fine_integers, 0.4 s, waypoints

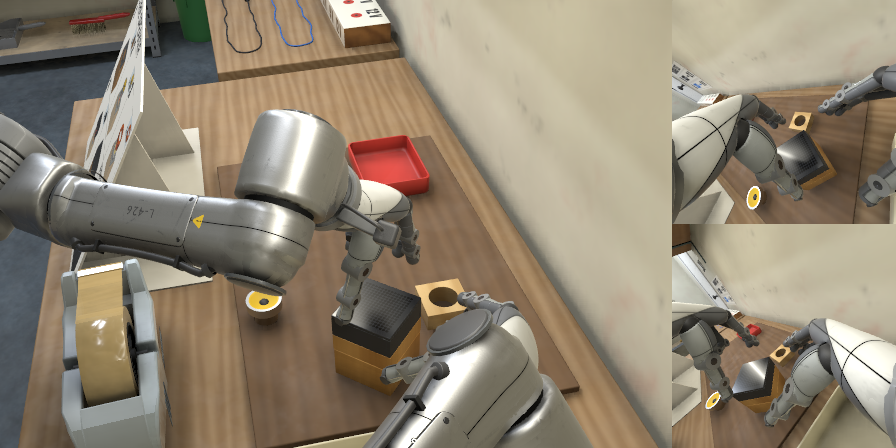R 594 42 117, -33 78 -53, 93 38 -2, 104, tips 9 -10 133, 25 112 135, 6 113 135, -11 113 131. L 571 121 135, 0 1 -100, -80 -60 -1, 102, tips 9 8 134, 26 -109 136, 7 -111 135, -11 -44 71. Base. Camera 341 -431 668, 25 75 -61, 93 -35 -5
59431,4186,11703,-12400,-18295,-6646,10370,876,-999,13306,2485,11230,13490,647,11270,13533,-1135,11313,13133,57066,12124,13508,-28029,14029,47,10153,903,799,13363,2569,-10873,13605,652,-11075,13530,-1052,-4375,7135,0,0,0

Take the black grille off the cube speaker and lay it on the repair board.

59786,4495,11381,-12064,-18094,-6924,10370,878,-985,13311,2491,11221,13493,655,11266,13535,-1140,11305,13136,57031,11592,13227,-28161,13800,51,10174,875,807,13403,2584,-11038,13588,652,-11059,13531,-1054,-4379,7130,-1,5,5
